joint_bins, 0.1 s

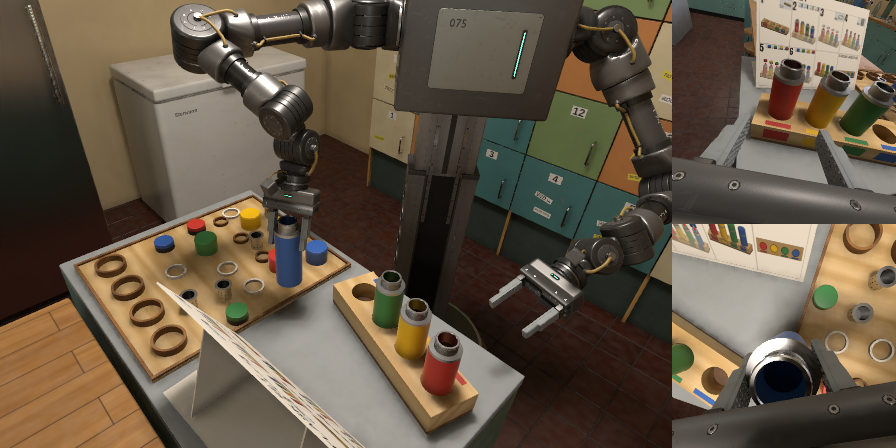R joints 92 61 -121 129 -60 -35 -17, 416 -382 957, 31 -6 -95, -18 -98 0, 60. L joints 26 34 -52 99 -21 -10 41, 544 71 931, 52 -77 -37, -83 -56 0, 74. Torso joints 854. Base. Camera 1185 -211 1550, -82 -7 -57, -11 99 3

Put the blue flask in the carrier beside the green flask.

126 114 130 131 124 125 138 115 128 128 128 128 128 128 128 172 128 128 128 128
